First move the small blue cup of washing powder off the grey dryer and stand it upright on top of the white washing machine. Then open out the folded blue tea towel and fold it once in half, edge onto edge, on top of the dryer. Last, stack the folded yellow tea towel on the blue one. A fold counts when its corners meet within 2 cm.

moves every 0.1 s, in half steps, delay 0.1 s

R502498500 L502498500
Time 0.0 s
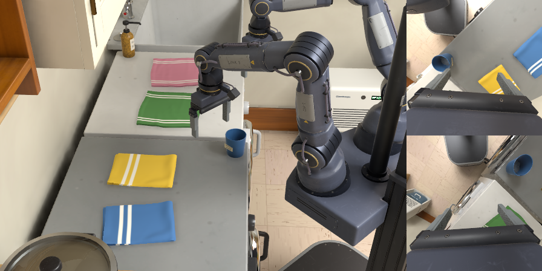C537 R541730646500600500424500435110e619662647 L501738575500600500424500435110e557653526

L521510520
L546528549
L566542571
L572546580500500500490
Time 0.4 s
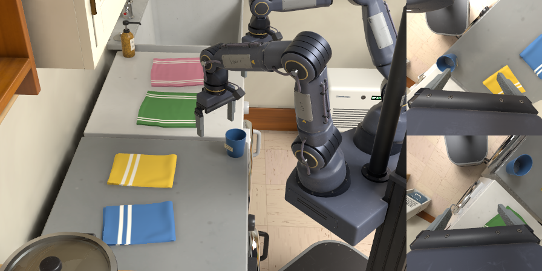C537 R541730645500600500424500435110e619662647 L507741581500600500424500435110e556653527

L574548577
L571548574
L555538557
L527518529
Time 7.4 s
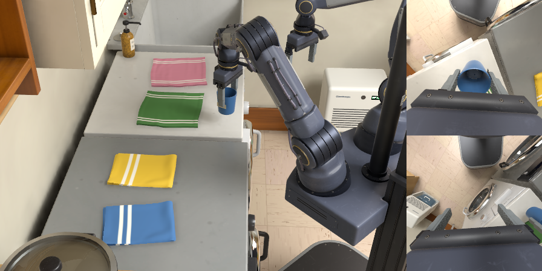C537 R580737662500600500424500435110e652654645 L516756645500600500445500416066e531666578

L492548561
L496570528502496501500
L497562505
L500538498502500500529
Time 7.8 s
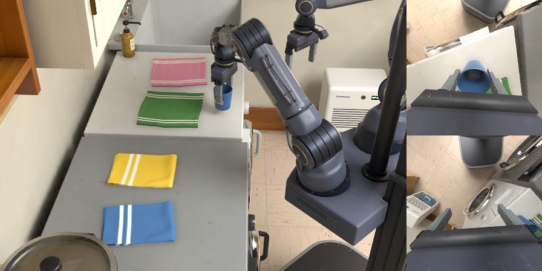C537 R580737662500600500424500435110e652654645 L514767657500600500451500413066e529674588

L501516496
hold
hold
hold
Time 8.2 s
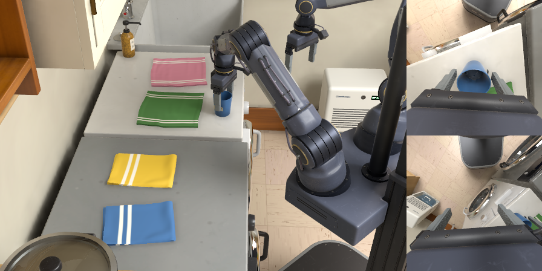C537 R580737662500600500424500435110e652654645 L514770656500600500451500413090e528674589

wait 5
R501498498
hold
hold
L500452500e501490487
L497408497e508476471
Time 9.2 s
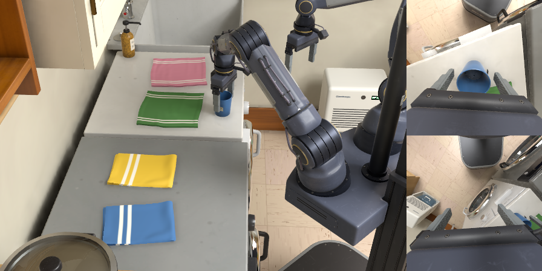C537 R580737662500600500424500435110e652654645 L514770656500600500451500413095e528674588

L483392481e507470459
L466418461498500500497
L441454442
L425482425500500500500
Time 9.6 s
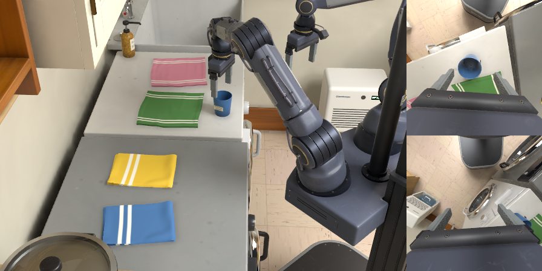C537 R580737662500600500424500435110e652654645 L509751652500600500451500413095e529668578

L417500417
L417502419500500500497
L417502417
L419502418500500500497
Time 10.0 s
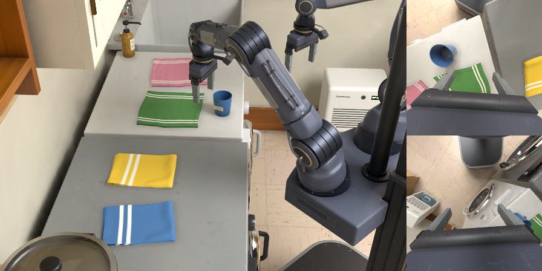C537 R580737662500600500424500435110e652654645 L492751635500600500451500413089e525667567

L420502420
L420506420500498502497
L422510422503490512500
L428514429505480519500
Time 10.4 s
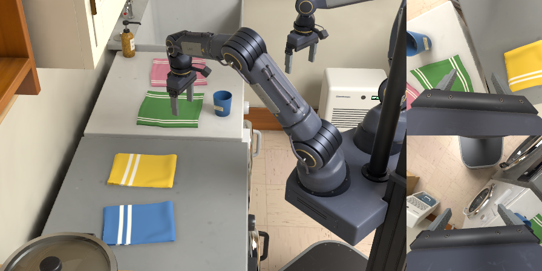C537 R579737662500600500424500435110e652654645 L475752618499600501452500412083e522667560

L428516429506474525500
L431518432508474527500
L430520430509472529500
L430520430509472529497
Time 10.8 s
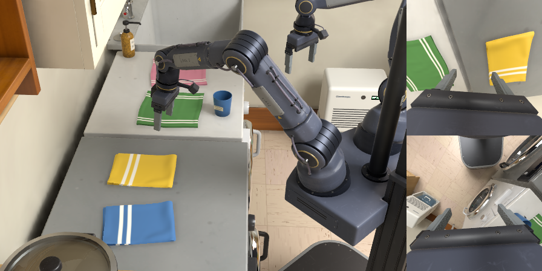C537 R579737662500600500424500435110e652654645 L460756604482598504468498405083e524665553

L431520432509472529500
L435520435508474525500e493504487
L438526437505478521500e486510491
L443530441504484516500
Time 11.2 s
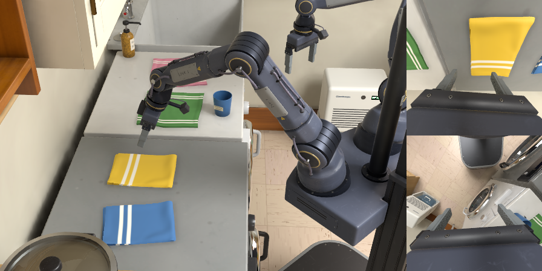C537 R579737662500600500424500435110e652654645 L445761590463593504488499401080e523666551

L446542445
L448546446
L467532467500500502500
hold
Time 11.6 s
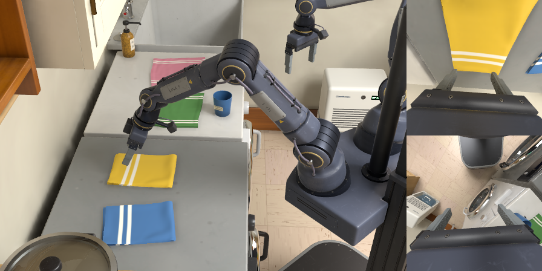C537 R579737662500600500424500435110e652654645 L435769580458591503493500400080e517670550

hold
L504496499
L502502500
L502520500
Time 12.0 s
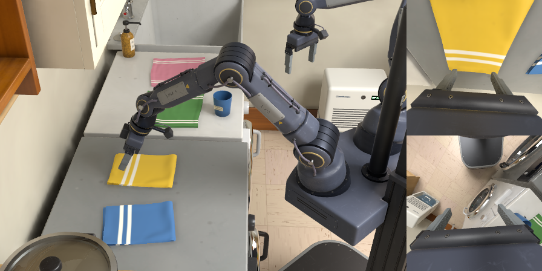C537 R579737662500600500424500435110e652654645 L434770578458590503493500400080e516671550

L502536500
L504538499
L502526500
hold
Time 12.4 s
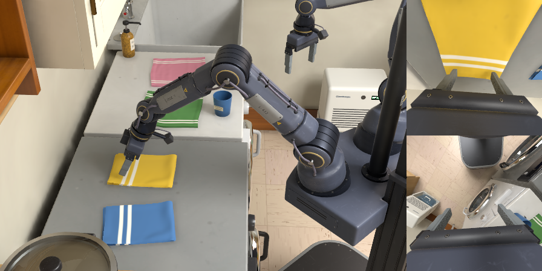C537 R579737662500600500424500435110e652654645 L434777578458591503493500400080e514674552

L502502500
hold
hold
L502500500
L502502500
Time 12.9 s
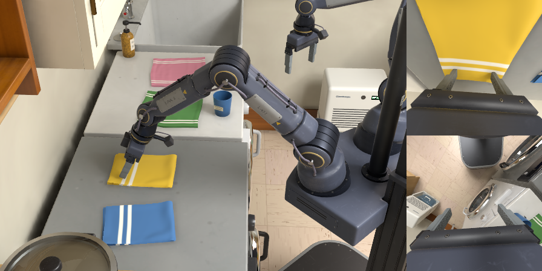C537 R579737662500600500424500435110e652654645 L434778578458590503493500400080e513674552

hold
hold
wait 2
L502500500
L502502500
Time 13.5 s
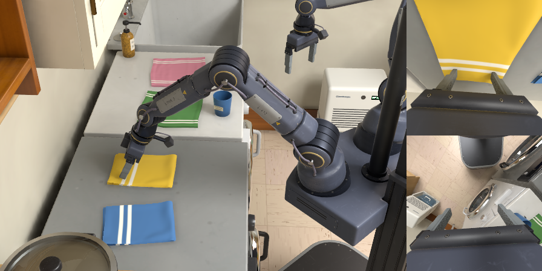C537 R579737662500600500424500435110e652654645 L434778578458590503493500400080e513674552

hold
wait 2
L502502500
L502504500
hold
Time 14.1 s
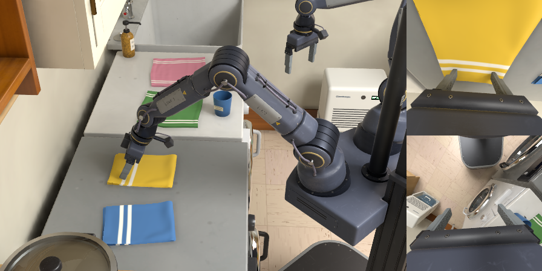C537 R579737662500600500424500435110e652654645 L434779578457590503493500400080e513675552

hold
L492502508
L479500517
L465502527
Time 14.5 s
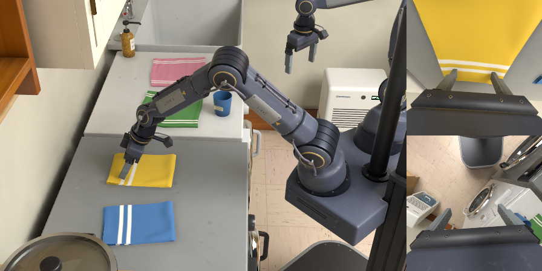C537 R580737662500600500424500435110e652654645 L432779579457590503493500400080e513675552

L456500533
L451500538
L450500541
L449500539
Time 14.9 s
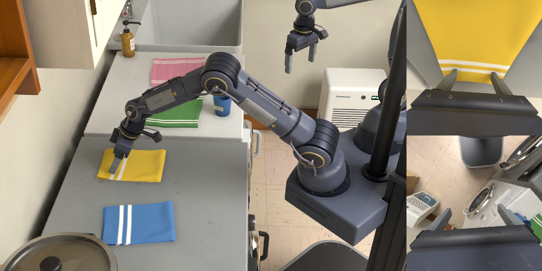C537 R579737662500600500424500435110e652654645 L422779587458591503493500400080e506683557

L449500539
L449500539
L450500541
L448500541
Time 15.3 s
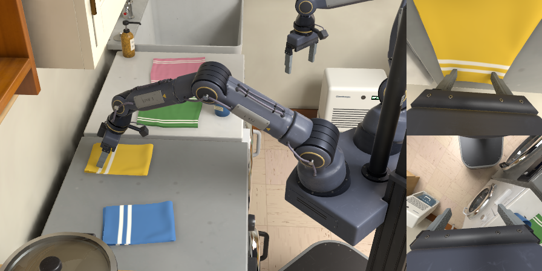C537 R579737662500600500424500435110e652654645 L411779595458591503493500400080e501694563

L450498541
L464482529
L479466517
L494466508
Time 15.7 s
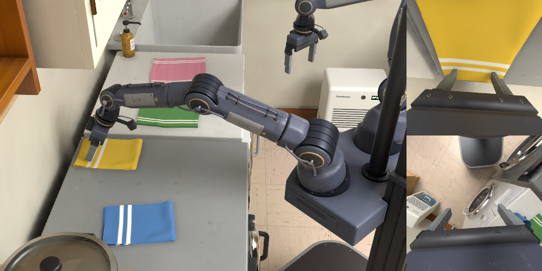C537 R579737662500600500424500435110e652654645 L403777601458591503493500400080e497703567

L500484502
hold
hold
L514476472500500500497
L527458442
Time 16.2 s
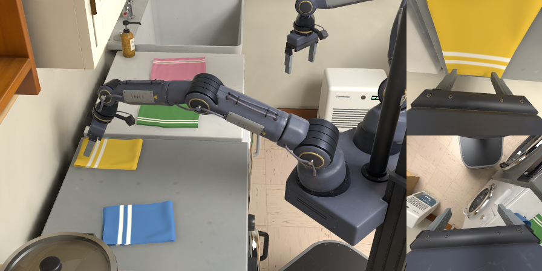C537 R579737662500600500424500435110e653654645 L403774601458591503493500400080e498701567

L538458417
L544478409
L545488403500500500497e529440430
L545488403
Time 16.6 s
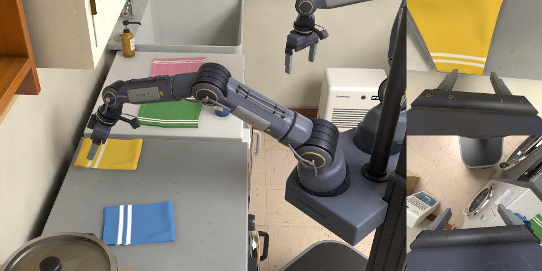C537 R579737662500600500424500435110e652654645 L410768584457590503493500400074e505685553

L545488403500500498497
L545488403500498498500
L547490401500492492497
L548490400501488485500
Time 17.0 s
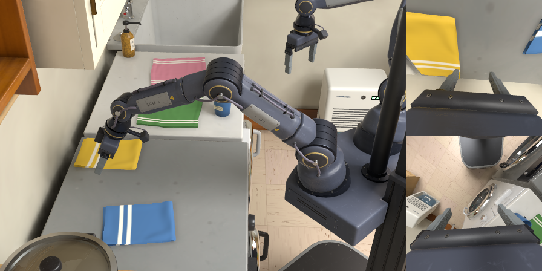C537 R579737662500600500424500435110e652654645 L418766566458591503493500400071e510678543

L548490398500486482497
L548492398500486482500
L544500406498486484497
L542512410499488488500
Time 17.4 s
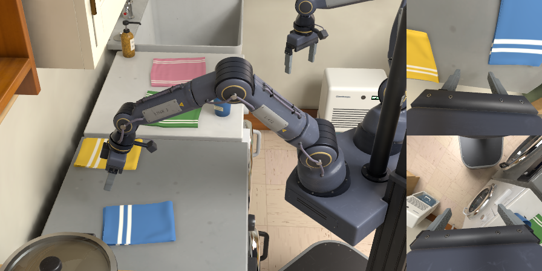C537 R579737662500600500424500435110e652654645 L428764545468595500502501400065e516673535

L537532423500494492497
L530544437
L518534465500500500497
L507512486
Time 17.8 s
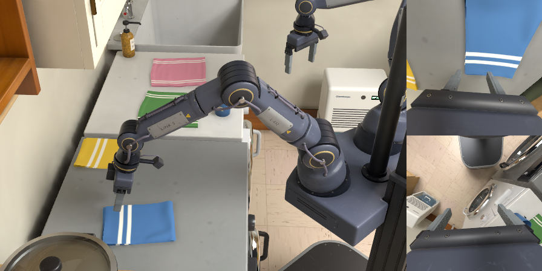C537 R579737662500600500424500435110e652654645 L435771528474597498508500400056e517673529

L504498499500500500497
L502496500
L502498500500500500497
hold
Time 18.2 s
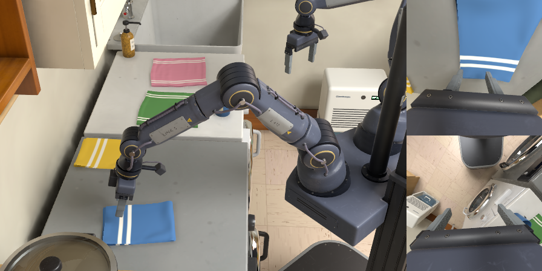C537 R579737662500600500424500435110e652654645 L436772528474597498508500400050e517673528

L502498501498500500497
hold
L502496500500500500497
hold
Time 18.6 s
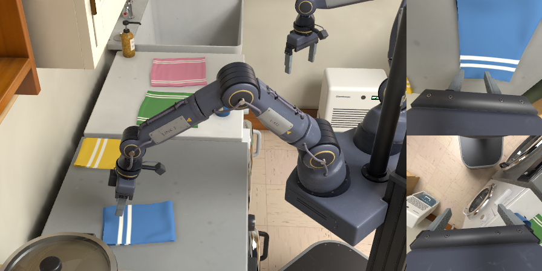C537 R579737662500600500424500435110e652654645 L436772528474597498508500400047e517673529

L502498500500500500497
hold
L502498500500500500497
hold
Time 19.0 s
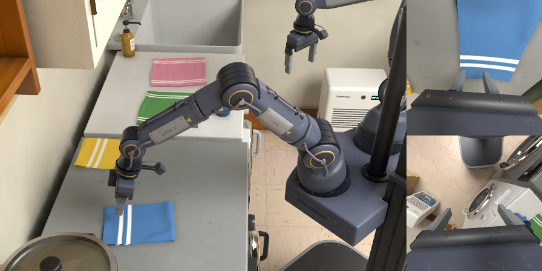C537 R579737662500600500424500435110e652654645 L435772528474597498508500400038e517674529

L504500499500500500497
L503516505
L500536510
L498538509
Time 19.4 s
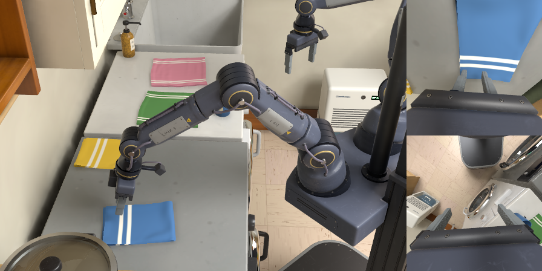C537 R579737662500600500424500435110e652654645 L436774528474597498508500400035e515675529

L501526504
L502510500
L504502499500500502497
L502504500
